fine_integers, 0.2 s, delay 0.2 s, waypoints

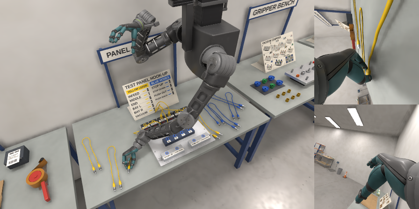R 440 58 736, 47 60 -65, 63 28 72, 96, tips 15 -12 123, 21 106 124, 4 106 125, -13 107 122. L 588 235 12, 25 77 -59, -95 30 0, 5, tips 15 -32 124, 16 -60 126, 7 -43 74, -10 -40 66. Base. Camera 481 895 1109, -14 -72 -68, -96 27 -9
43951,5795,73648,12980,23962,12442,9600,1497,-1197,12309,2111,10565,12424,396,10619,12530,-1254,10669,12162,58783,23509,1205,-13500,18455,6866,488,1535,-3166,12406,1600,-5980,12573,659,-4328,7416,-1014,-4018,6568,0,0,0

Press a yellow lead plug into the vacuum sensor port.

43943,5811,73650,13037,24016,12375,9600,1493,-1193,12310,2112,10562,12425,394,10616,12531,-1256,10666,12164,58741,23570,1192,-13604,18459,6857,55,1590,-3980,12187,1682,-5016,12262,659,-4329,7167,-1014,-4018,6368,6,-2,-1
